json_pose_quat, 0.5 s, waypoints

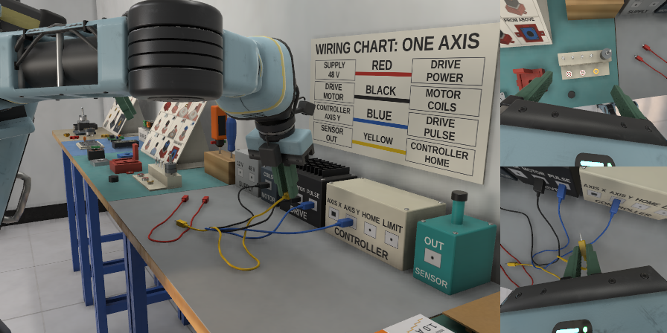R 530 -290 122, 30 16 -94, 47 -88 0, 11. L 403 384 212, 40 -13 -91, -31 -95 0, 110. Base. Camera 78 -989 350, 46 86 -22, 88 -47 0
{"right": {"position": [0.530, -0.290, 0.122], "rotation": [0.041, -0.955, -0.240, -0.168], "gripper": 0.011}, "left": {"position": [0.403, 0.384, 0.212], "rotation": [0.032, 0.965, -0.152, 0.213], "gripper": 0.110}, "base": [0.000, 0.000, 0.000]}

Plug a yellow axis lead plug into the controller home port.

{"right": {"position": [0.561, -0.366, 0.107], "rotation": [0.011, -0.982, -0.069, -0.174], "gripper": 0.000}, "left": {"position": [0.403, 0.384, 0.213], "rotation": [0.032, 0.965, -0.152, 0.214]}}
